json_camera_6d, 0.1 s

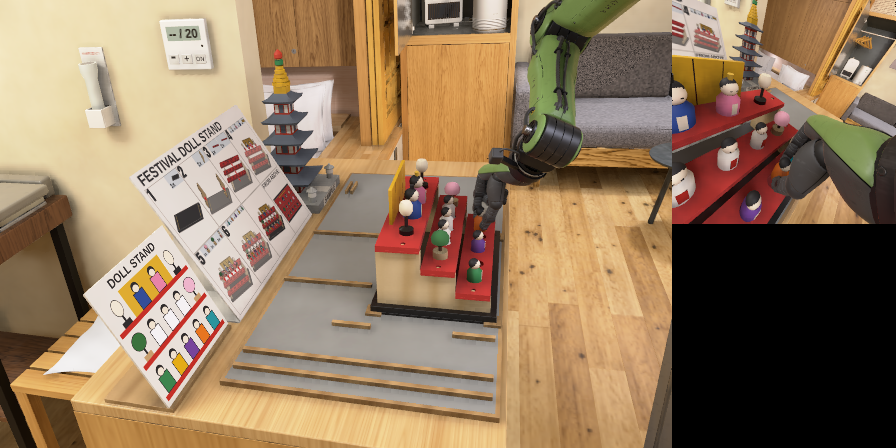R 265 -12 1083, -19 86 47, -14 -50 86, 10, tips 15 28 124, 15 63 125, 6 44 68, -10 41 61. Base. Camera 592, -7 -89 -45
{"arm": {"position": [0.265, -0.012, 1.083], "rotation": [-0.973, -0.097, -0.210, -0.136, -0.497, 0.857], "gripper": 0.010, "thumb": [0.015, 0.028, 0.124], "index": [0.015, 0.063, 0.125], "middle": [0.006, 0.044, 0.068], "ring": [-0.010, 0.041, 0.061]}, "base": [0.000, 0.000, 0.000]}

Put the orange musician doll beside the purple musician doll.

{"arm": {"position": [0.265, -0.010, 1.084], "rotation": [-0.974, -0.093, -0.208, -0.136, -0.498, 0.857], "gripper": 0.000, "thumb": [0.015, 0.033, 0.123], "index": [0.016, 0.058, 0.125], "middle": [0.006, 0.044, 0.069], "ring": [-0.010, 0.041, 0.061]}, "base": [0.000, 0.000, 0.000]}
